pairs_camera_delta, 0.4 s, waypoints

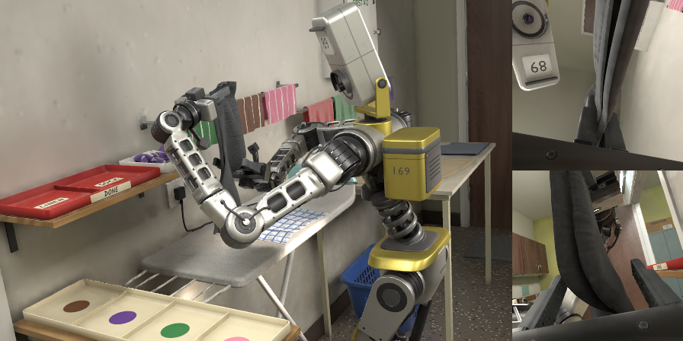R -66 -20 1534, -47 -26 -84, -87 -3 49, 80. L -84 -201 1480, 59 -49 64, -78 -16 60, 4. Base. Camera 1513, -10 -97 -24

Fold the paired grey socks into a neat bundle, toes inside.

R: position x=-1 y=-1 z=-2 rotation rx=+0.0 ry=+0.1 rz=-0.1 grip=-30 | L: position x=+0 y=+0 z=+0 rotation rx=-0.1 ry=+0.0 rz=-0.1 grip=-4 | base forward=+0 left=+0 turn_left=+0.0
